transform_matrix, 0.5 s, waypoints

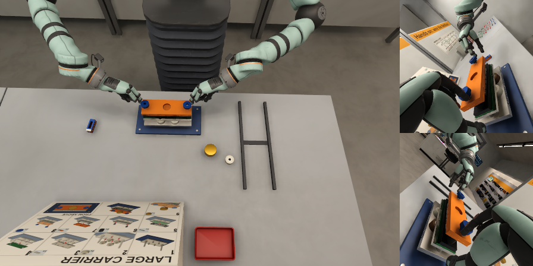R 413 -166 115, 12 32 -94, 31 89 34, 24, tips 13 12 104, 15 60 105, 5 36 62. L 406 54 114, 14 -31 -94, -38 86 -34, 26, tips 12 -13 105, 12 -66 105, 6 -36 62. Base. Camera 814 41 792, -39 2 -92, -1 100 3
right matrix: -0.942 0.311 0.122 0.413 0.334 0.887 0.320 -0.166 -0.008 0.342 -0.940 0.115; gripper: 0.024; thumb: 0.013 0.012 0.104; index: 0.015 0.060 0.105; middle: 0.005 0.036 0.062
left matrix: -0.914 -0.380 0.144 0.406 -0.406 0.860 -0.308 0.054 -0.007 -0.340 -0.940 0.114; gripper: 0.026; thumb: 0.012 -0.013 0.105; index: 0.012 -0.066 0.105; middle: 0.006 -0.036 0.062
base: 0.000 0.000 0.000

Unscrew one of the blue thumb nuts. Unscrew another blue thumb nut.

right matrix: -0.939 0.322 0.116 0.433 0.343 0.887 0.310 -0.157 -0.003 0.331 -0.944 0.113; gripper: 0.026; thumb: 0.013 0.013 0.104; index: 0.010 0.067 0.105; middle: 0.005 0.037 0.062
left matrix: -0.914 -0.381 0.140 0.411 -0.406 0.860 -0.309 0.052 -0.003 -0.340 -0.940 0.113; gripper: 0.030; index: 0.012 -0.076 0.106; middle: 0.006 -0.036 0.061
